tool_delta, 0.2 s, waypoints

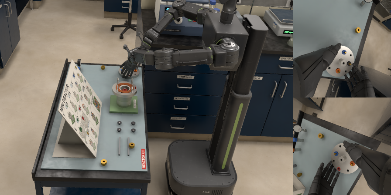R -2 1050 1878, -45 33 -83, -25 85 47, 29, tips 46 87 62, 23 120 82, 4 137 72, -16 130 70, -33 103 72. L -9 1051 1861, 19 33 92, 48 -85 21, 28, tips 46 -87 62, 23 -120 81, 3 -136 76, -17 -128 73, -33 -104 71. Base. Camera 1146, 5 57 82, 100 -8 0

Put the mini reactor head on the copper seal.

R501493507507501500485t500500500i500500500m497486517r501485519l500499500 L500508509493501500485t500500500i500500500m500517519r504515518l500500500 B500500500
